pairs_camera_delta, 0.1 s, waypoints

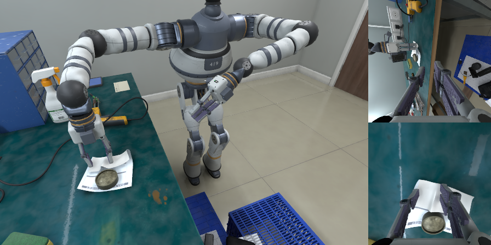R -270 114 637, 4 81 59, 91 -27 31, 49. L 42 -32 699, -72 70 -2, 49 53 69, 21. Camera 480, -4 -81 -59

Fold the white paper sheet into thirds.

R: position x=+0 y=+5 z=+3 rotation rx=-0.2 ry=+0.0 rz=+0.0 grip=-1 | L: position x=-60 y=+43 z=-6 rotation rx=-5.3 ry=-7.8 rz=+7.4 grip=-7
